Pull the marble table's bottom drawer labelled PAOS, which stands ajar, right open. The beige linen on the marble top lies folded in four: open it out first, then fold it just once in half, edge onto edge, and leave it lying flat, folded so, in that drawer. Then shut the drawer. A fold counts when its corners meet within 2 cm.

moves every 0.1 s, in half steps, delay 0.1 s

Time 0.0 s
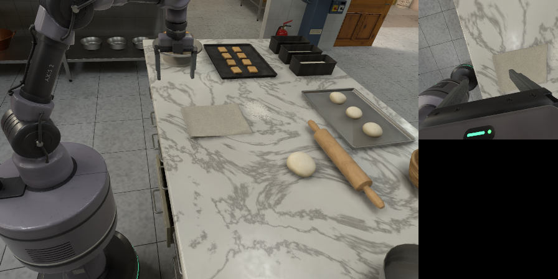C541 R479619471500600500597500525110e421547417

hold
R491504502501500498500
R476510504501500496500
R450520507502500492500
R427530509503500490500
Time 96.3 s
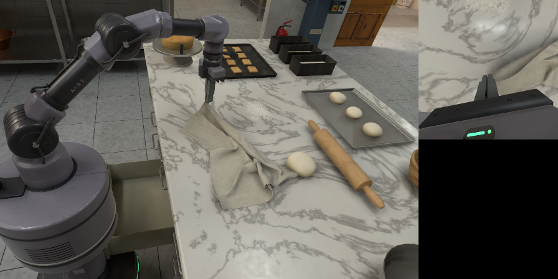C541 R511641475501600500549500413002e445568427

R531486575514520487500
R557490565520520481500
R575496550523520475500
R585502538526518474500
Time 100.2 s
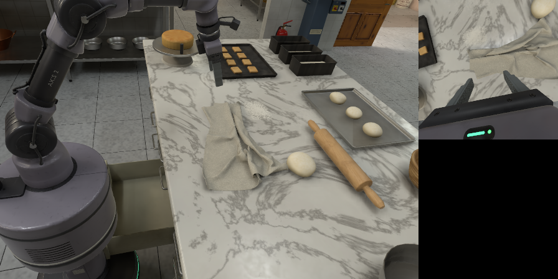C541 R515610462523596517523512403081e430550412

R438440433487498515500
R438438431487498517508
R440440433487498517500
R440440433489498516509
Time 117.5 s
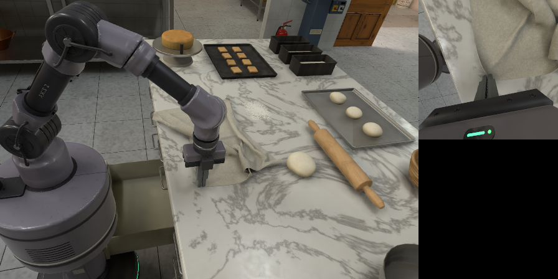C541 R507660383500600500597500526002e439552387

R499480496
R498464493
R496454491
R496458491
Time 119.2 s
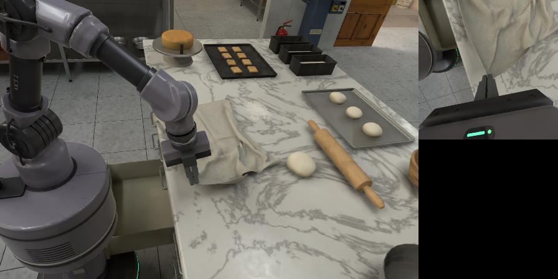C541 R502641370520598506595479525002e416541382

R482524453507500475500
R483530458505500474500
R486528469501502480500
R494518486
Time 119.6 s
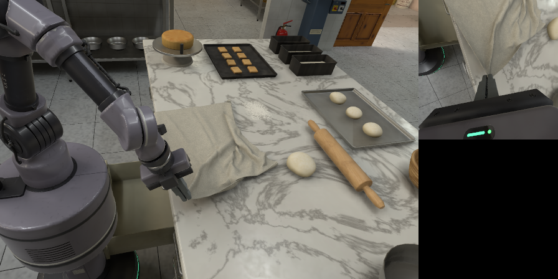C541 R497646358541590512587457523002e410540379

R499508498499502498500
hold
hold
hold
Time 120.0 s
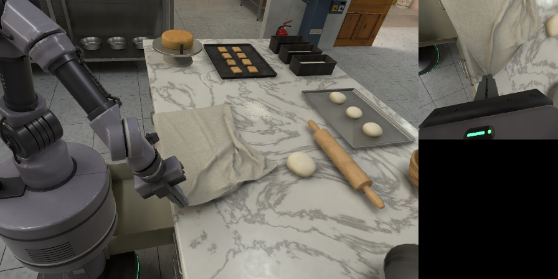C541 R497648356545589511586454522002e410540379

R501508498503504505500
R499520496503512511500
R498534491503518518500
R498540491504520522500
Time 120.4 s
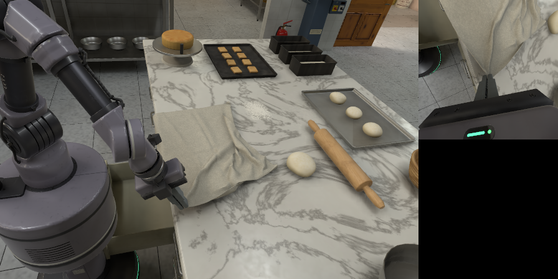C541 R496650356542590510588457518002e412540378

R498536493503518519500
R497524495502514515510
R499510498
R501500498501504502512
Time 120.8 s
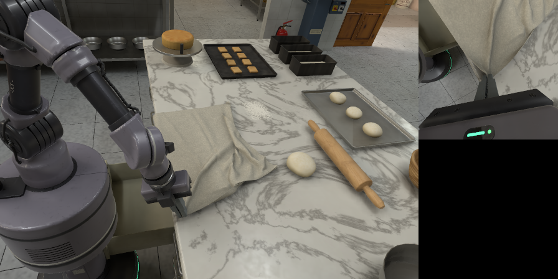C541 R496658354530595508595470505002e419543375

R500498500500502500500
R500498500
R500498500
R500494500
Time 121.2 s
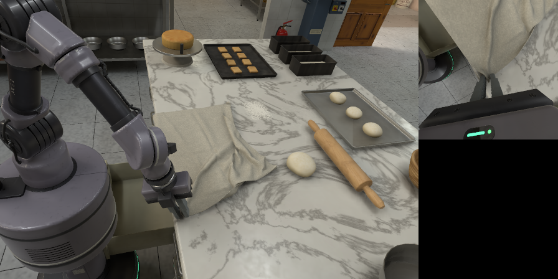C541 R496658354529595508595470503014e420543375

R498484501500506506500
R496470505501516513500
R496448513501528519503
R494426521504540524515
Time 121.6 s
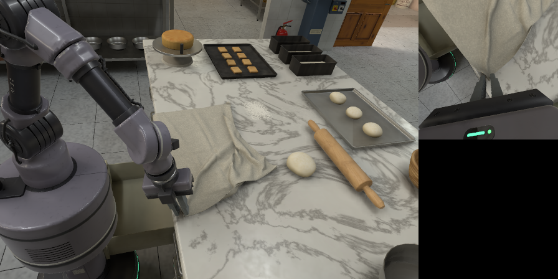C541 R496654355526596507597475498014e419542377

R496414536503544519500
R498414551503542513528
R498416560504540509500
R500418560504540507513
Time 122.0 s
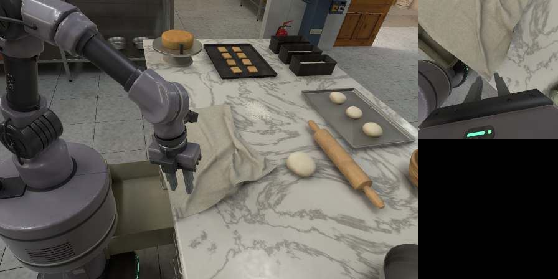C541 R495639361515599503595486471032e414540382

R501418563504540507500
R501416565504540507513
R501416563504540507500
R501418563504538507513
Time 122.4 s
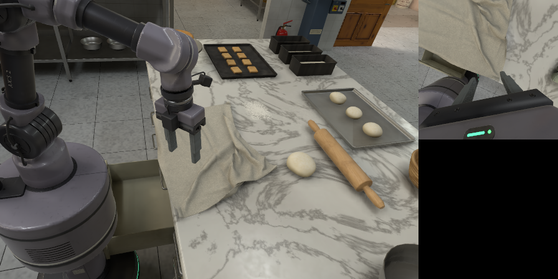C541 R494618376510599500580492440068e409539387

R501420563504538507500
R501418563504540507512
R501418563504540507500
R501420565504538507512
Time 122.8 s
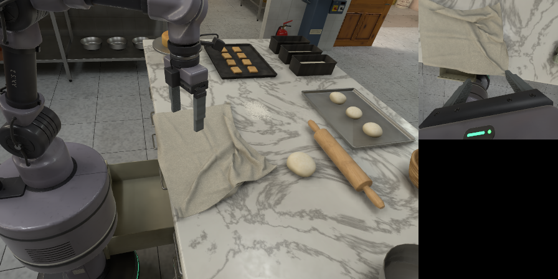C541 R495599389506600499559496419093e411539389

R501422563505538505500
R500426558505536505505
R500444546503528505500
R500466531503518505500
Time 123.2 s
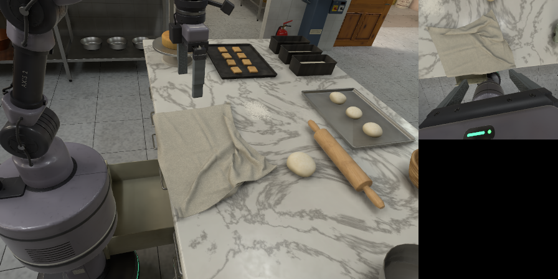C541 R494582402502600500533499406110e419542393

R500484515
R501496504
hold
hold
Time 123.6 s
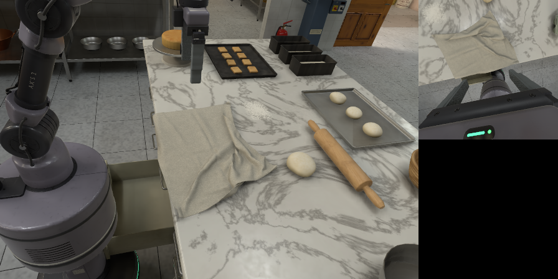C541 R495577406500600500525500403110e423543394

R512512501501500498496
R529528502502502494484
R549548501501504490500
R568564500501504488473
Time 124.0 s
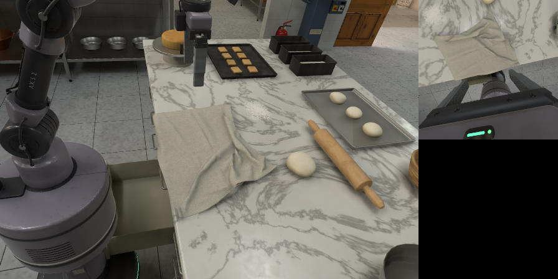C541 R497580406502600501525501403109e424544394

R579574501502506486500
R581576502503506482488
R581576502503506480500
R581576502503506482488
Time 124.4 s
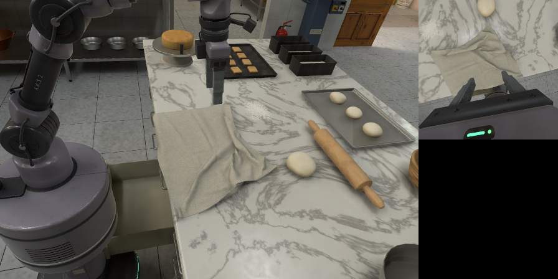C541 R513596406510599502521499402070e429546395

R583576500503504482500
R582576502503504480489
R581574502503506480500
R581574502503506482488
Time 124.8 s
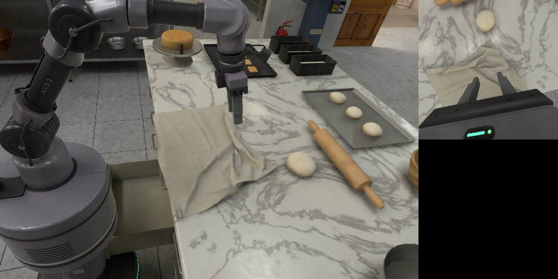C541 R531613407521598503517499402047e437551395

R581576500503506482500
R583576500503506480488
R583574500503504480500
R581576502503504482488
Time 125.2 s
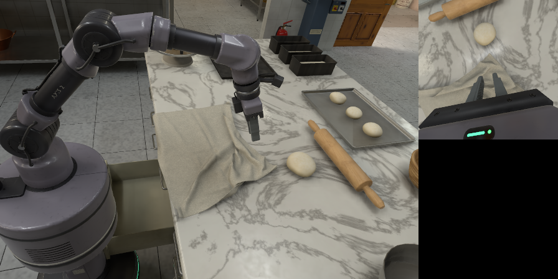C541 R548629407532595504513499401023e447558396

R579578501503506482500
R573578499503506482500
R550578499502504486500
R525576501
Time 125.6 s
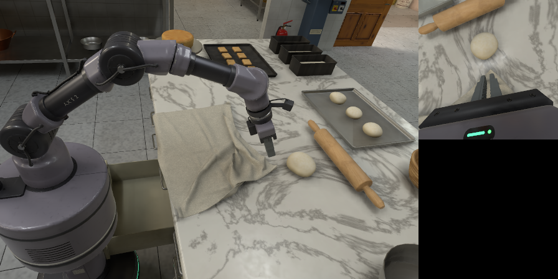C541 R564646407542591504509500400011e458570396

R508554500
R503532497
R507514490
R516506480501500498497
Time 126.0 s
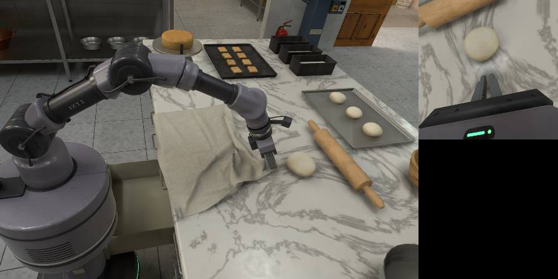C541 R568658407545589504508500400011e461575397

R525506470500500500509
R529506462
R532506459
R532506459
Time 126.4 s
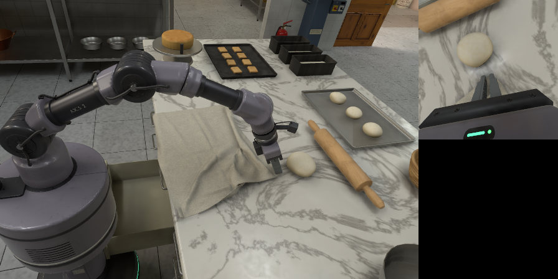C541 R572658401545589504508501400010e465579394

R532506459
R529506462
R520506474
hold
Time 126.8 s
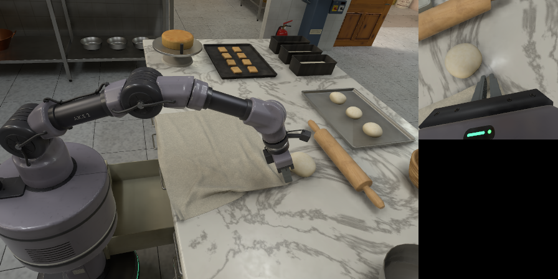C541 R578658393545589504508501400010e469588390

hold
hold
R509506490
R516504481
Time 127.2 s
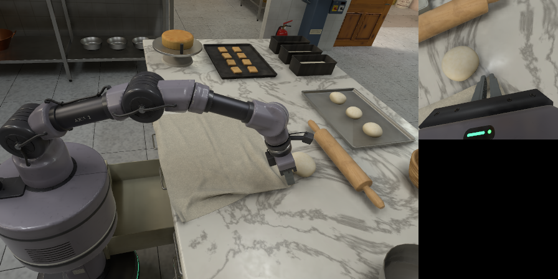C541 R580658392545589504508500400010e470589389

R511490484
R500472494500500500503
R487446503
R472428511499498502513
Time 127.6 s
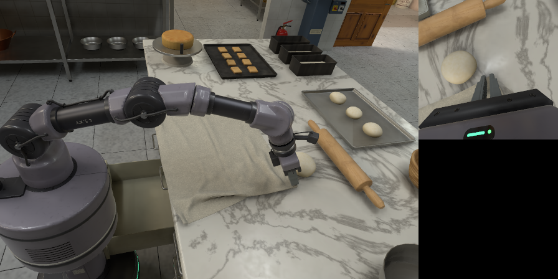C541 R581654389545589504508501400010e471592388

R452432532498496508500
R436446551499496512511
R428454559498496514500
R425456560498496516510
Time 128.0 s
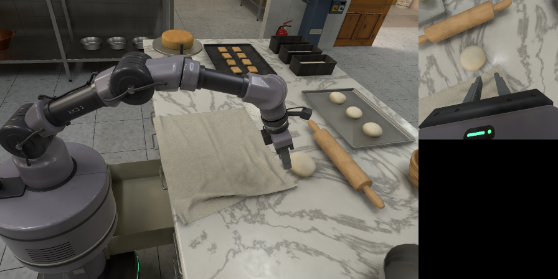C541 R572642396541591504510500401034e464577391

R425458562498494516500
R425460562498494516511
R425458560498494516500
R425458560498496516510
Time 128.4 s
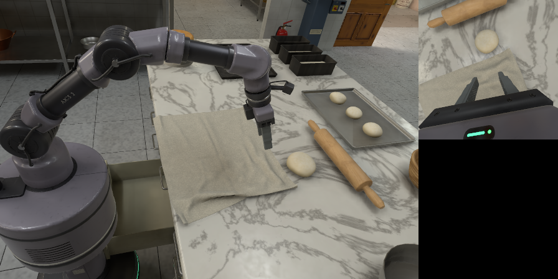C541 R556633408533594504514499401055e454565397

R425460560498496516500
R425458560498494516511
R425458562500494516500
R427458563500494516510
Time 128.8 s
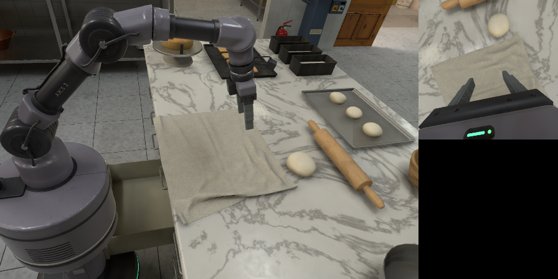C541 R538622423522597503518499402076e446558402

R427458561498496516500
R425458560498496516511
R425458562498494516500
R425458560498494516509
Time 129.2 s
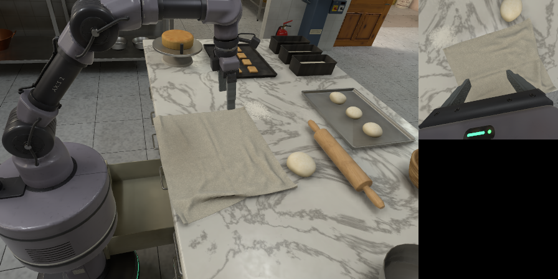C541 R521613436513599502521499402097e439554406

R428460559498496516500
R433462556500496515504
R448472544501496513500
R468484526499498510500
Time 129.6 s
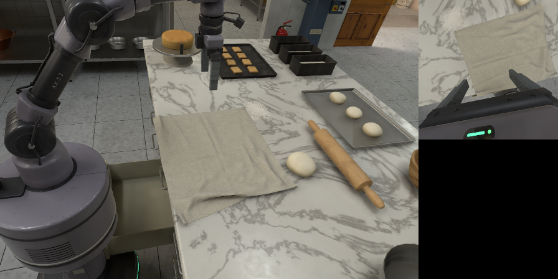C541 R508605447505600501524500403110e435553411

R484494512
R495498505
hold
hold
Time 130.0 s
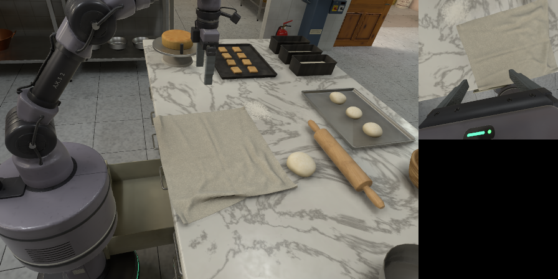C541 R504602450501600501525500403110e435553413

hold
hold
R506502487500498500500
R513504468499496498500
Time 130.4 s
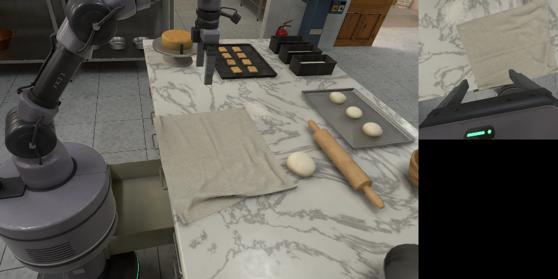C541 R504602450500600501525500403110e435553413

R525504440499496496500
R534504422498494493500
R540506409498492493500
R541508405498492493500
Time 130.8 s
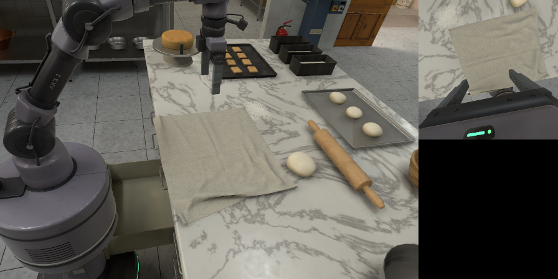C541 R510604436504600500529499404110e435552408

R541508405498492493500
R541506405496492493500
R541506405496492493500
R541506404496492493500
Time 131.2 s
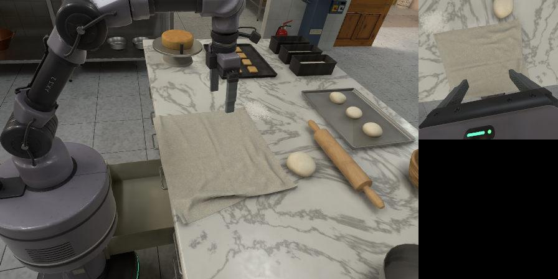C541 R519605415508600499535496407110e436551400

R541506404496494493500
R541508405496494493500
R543508404496492493500
R541508404496492493500
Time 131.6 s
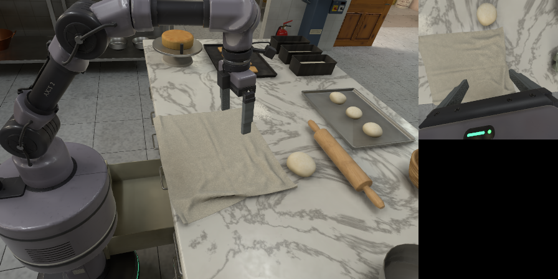C541 R528607394513599498540493409110e440552393

R541508404496492491500
R543506406496492491500
R542506408496494493500
R539508413496494493500
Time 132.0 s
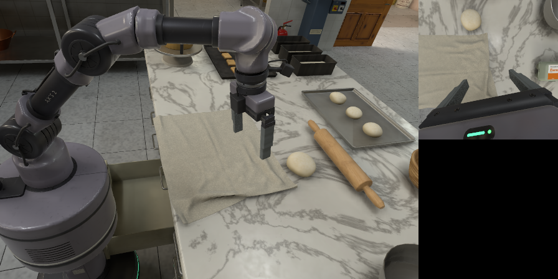C541 R537608374518598497546489412110e446557384

R531504434
R520502458497498495500
R512502480
hold
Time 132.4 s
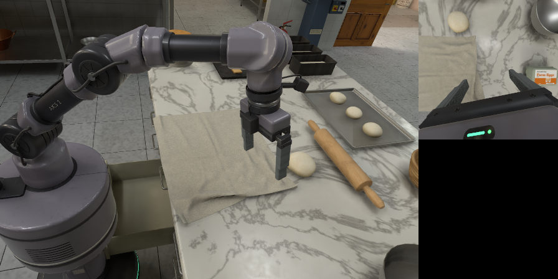C541 R542609361521598497548486413110e452564378

hold
hold
hold
R509510507502500499495
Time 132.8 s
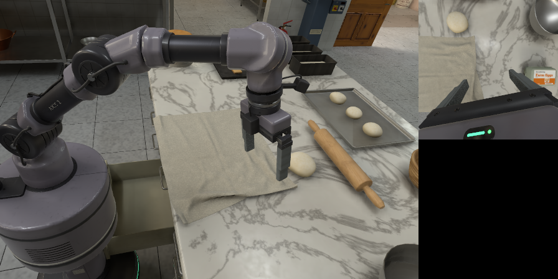C541 R543609361522597496548486413110e452564378

R520524516505502497480
R539542525505506495500
R551554535508508492470
R559564541511510491500
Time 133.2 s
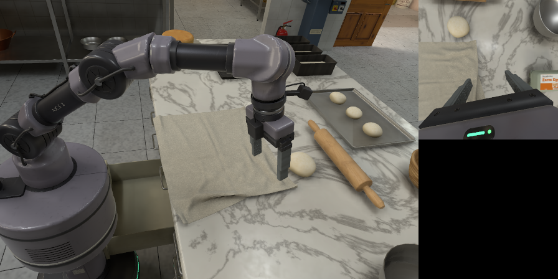C541 R547614364523597498545488412090e455566378

R561568542513510491485
R563568542513510489500
R565568543511510489484
R564566545511510489500
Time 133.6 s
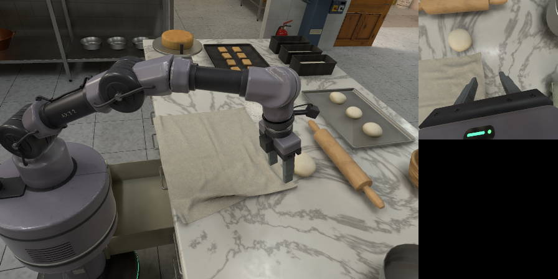C541 R561631374530595505537494407050e462575380

R565568543511510489487
R560570537511508489500
R552572535511508491500
R535572522
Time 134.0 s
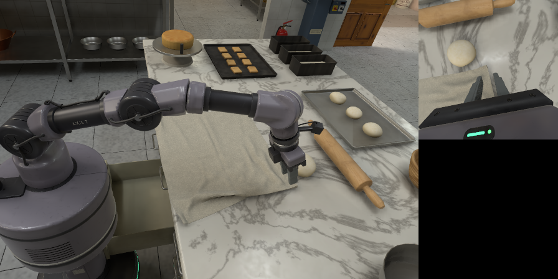C541 R574646384536593511530499405030e470589382

R516566509504502495500
R506546502
R502524499
R502510499
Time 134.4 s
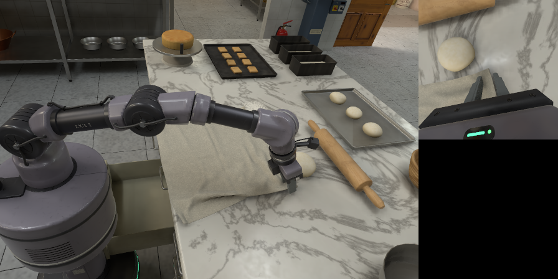C541 R577658386538592512529501404030e472594383

hold
hold
hold
R501504498498500499492
hold
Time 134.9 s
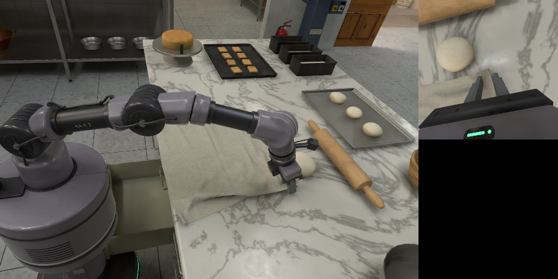C541 R577659386539591512529501404030e472594383

hold
hold
hold
hold
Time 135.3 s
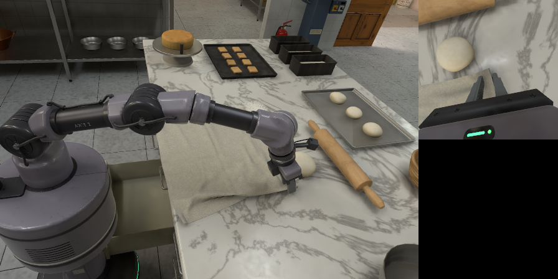C541 R577659386539591512529500404022e471593383

R500504500500500500490
R500504500500500500490
hold
hold
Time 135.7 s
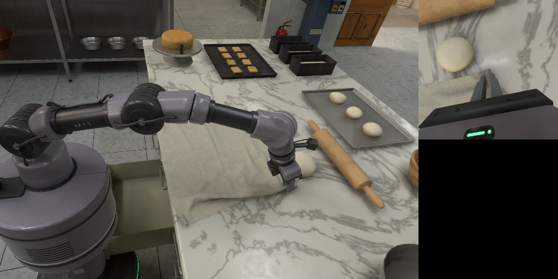C541 R577659386539591512528500404013e471593383

R501504498499500502496
hold
R500504500500500500496
hold
hold
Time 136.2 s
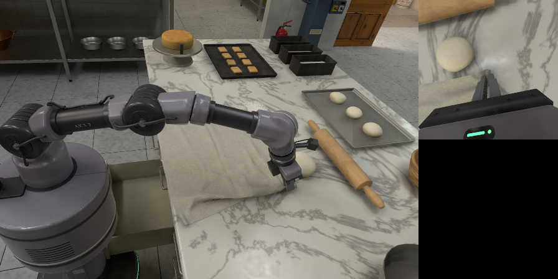C541 R577659386539591512528501404008e471594383

hold
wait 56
R500494500
R499478504
R496458507
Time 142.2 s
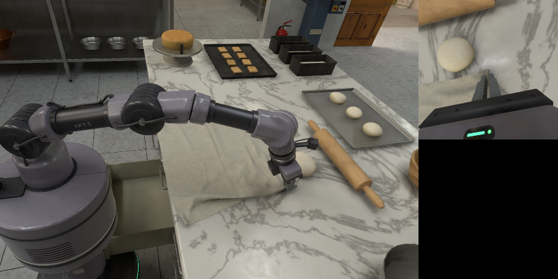C541 R577657386539591512528501404008e471593383

R493438509
R493434510
R495448509
R496468505
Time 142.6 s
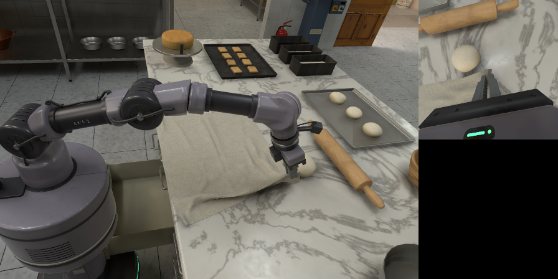C541 R576645388539591512528500404008e470590384

hold
R499498502
hold
hold
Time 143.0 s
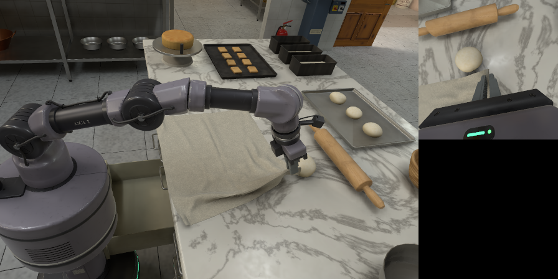C541 R576642388539591512528500404008e470591385

hold
hold
R499502498492500500500
R498506493480504499500
R496510491465508499500
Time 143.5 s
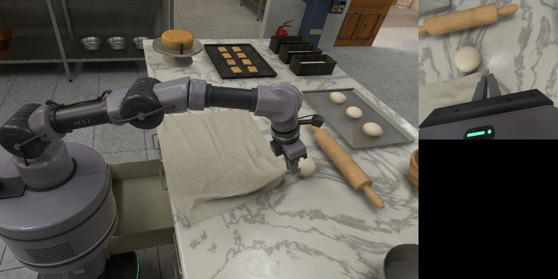C541 R576643388539592508528496404008e470590385

R497510489455510498495
R497510487449512496500
R494510490447512496500
R493520502455510496500
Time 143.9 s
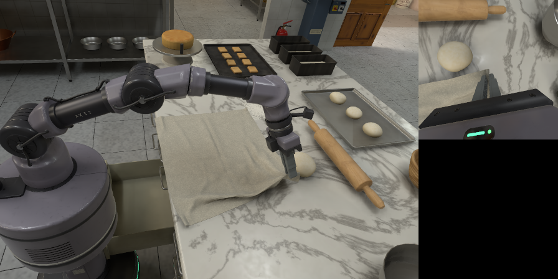C541 R575645385540588476521465409007e468586394

R493528517465506499500
R493532527475506499500
R491528533484504500500
R489524539491502502500
